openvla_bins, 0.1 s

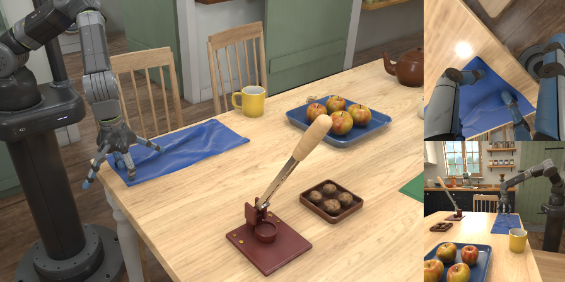R -234 81 1029, 10 82 56, -56 -42 71, 47, tips 0 -33 145, 110 0 133, 0 30 146, -114 0 129. Camera 603, -4 -86 -51

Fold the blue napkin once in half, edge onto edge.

128 128 128 128 128 128 103 128 127 128 128 128 128 128 130 128 128 128 128
